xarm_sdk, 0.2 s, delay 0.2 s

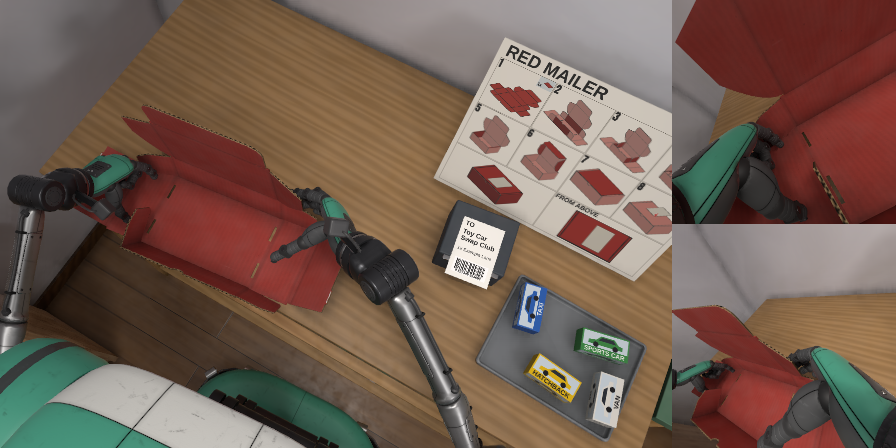R 431 108 161, -31 77 -56, 95 23 -21, 96, tips 15 -12 123, 21 107 123, 4 108 125, -12 107 121, -28 103 103. L 403 424 18, 1 -17 -99, -100 -4 0, 58, tips 14 4 124, 16 -95 126, 6 -44 74, -10 -40 66, -21 -39 60. Base. Camera 200 -77 960, 31 13 -94, 43 -90 2
right.set_servo_cartesian([431.0, 107.9, 161.0, -159.8, -53.3, 87.3])
right.set_gripper_position(850)
right.move_thumb(14.9, -11.6, 123.2)
right.move_index(20.6, 107.3, 123.1)
right.move_middle(3.6, 107.7, 124.6)
right.move_ring(-12.2, 106.7, 121.4)
right.move_little(-28.2, 102.6, 102.7)
left.set_servo_cartesian([403.3, 424.3, 17.8, -179.8, -9.7, -87.5])
left.set_gripper_position(512)
left.move_thumb(14.1, 3.6, 124.1)
left.move_index(16.3, -94.8, 125.5)
left.move_middle(6.4, -43.6, 74.3)
left.move_ring(-9.7, -40.3, 66.1)
left.move_little(-21.0, -38.8, 59.7)
base.move(0.0, 0.0, 0.0)

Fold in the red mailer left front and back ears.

right.set_servo_cartesian([412.3, 111.2, 158.1, -159.3, -53.3, 87.7])
right.set_gripper_position(849)
right.move_thumb(14.9, -11.8, 123.3)
right.move_index(21.2, 96.5, 127.0)
right.move_middle(4.0, 106.2, 124.9)
right.move_ring(-12.3, 106.7, 121.4)
right.move_little(-28.1, 102.5, 102.8)
left.set_servo_cartesian([403.1, 425.8, -0.5, -179.8, -10.2, -87.6])
left.set_gripper_position(334)
left.move_thumb(11.5, -15.3, 125.4)
left.move_index(14.3, -87.8, 126.5)
left.move_ring(-9.7, -40.3, 66.2)
left.move_little(-21.5, -39.2, 59.4)
base.move(0.1, 0.0, 0.0)
